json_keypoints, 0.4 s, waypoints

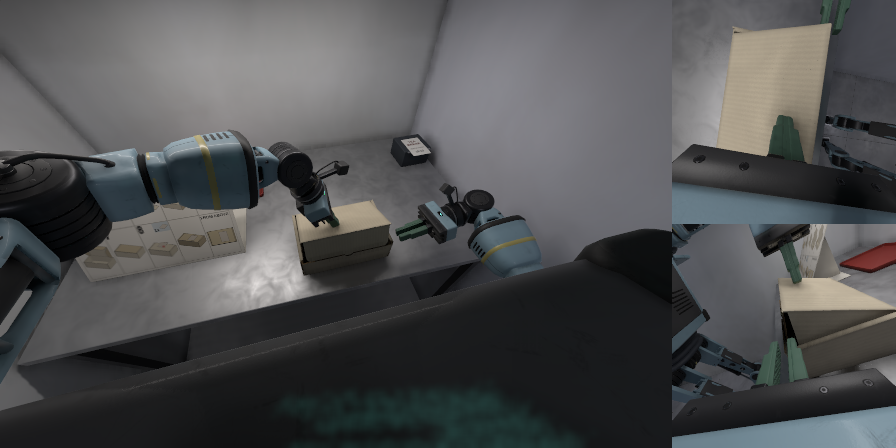R 425 -274 110, -3 97 -23, 99 -1 -17, 11. L 481 -100 147, -2 -41 -91, -100 6 0, 0. Base. Head -14 52. Camera 129 -18 600, 60 -15 -79, -24 -97 0
{"right": {"points": [428.8, -390.8, 137.0, 409.8, -273.8, 112.5, 440.6, -274.0, 107.3]}, "left": {"points": [483.9, -51.3, 256.8, 471.1, -99.5, 147.2, 491.1, -100.7, 147.2]}, "base": [0.0, 0.0, 0.000], "head": [-0.243, 0.907]}

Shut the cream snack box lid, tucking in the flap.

{"right": {"points": [428.5, -396.0, 183.6, 402.7, -279.0, 160.1, 447.3, -279.3, 152.7]}, "left": {"points": [472.6, -51.8, 227.3, 459.7, -100.0, 117.7, 479.7, -101.2, 117.7]}, "base": [-0.1, 0.1, 0.000], "head": [-0.242, 0.907]}
